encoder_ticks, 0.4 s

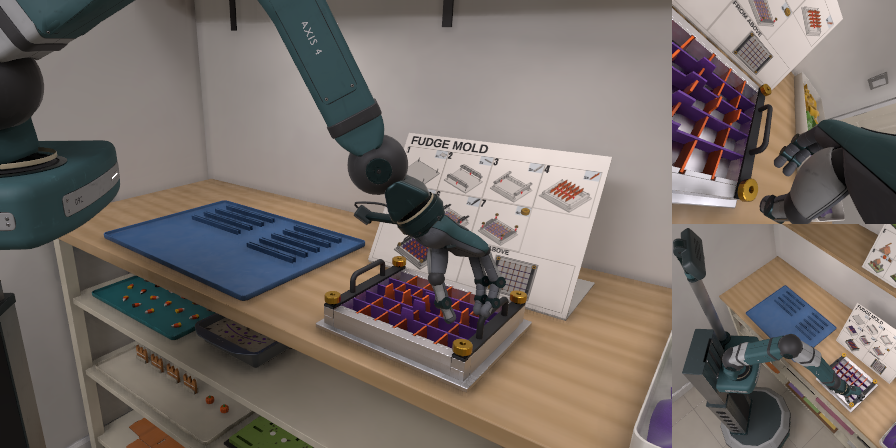R joints 6 48 104 -13 -29, 658 -62 963, 10 -30 -95, 96 29 1, 35, tips 15 22 125, 23 72 126, 6 72 125. Torso joints 780. Base. Camera 437 -696 1309, 6 94 -33, 100 -7 0
2112,2598,3232,1895,1723,35,15,22,125,23,72,126,6,72,125,780,0,0,2048

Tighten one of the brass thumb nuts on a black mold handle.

2117,2617,3232,1877,1712,36,15,22,124,23,72,126,6,72,125,780,0,0,2048
